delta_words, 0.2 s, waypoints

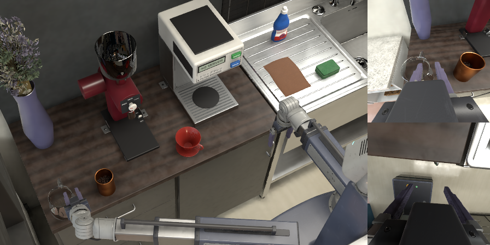R 409 1840 1168, 0 100 0, 88 0 47, 80. L -401 1726 861, -37 51 78, 90 0 43, 32. Camera 1856, 0 83 56, 100 -1 0

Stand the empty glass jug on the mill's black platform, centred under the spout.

R down 1 L left 12 down 34 away 18 tipnear 9 tipright 4
